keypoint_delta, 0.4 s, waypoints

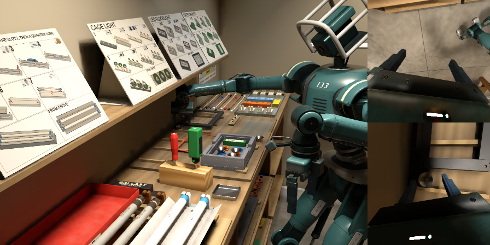R -23 609 2062, -2 85 53, 100 5 -3, 64. L 286 492 945, 1 100 0, 62 0 78, 110. Base. Camera 675, -1 29 96, 100 2 0

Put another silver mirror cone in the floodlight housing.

R487509513513506501513498494 L500500500 B500500500
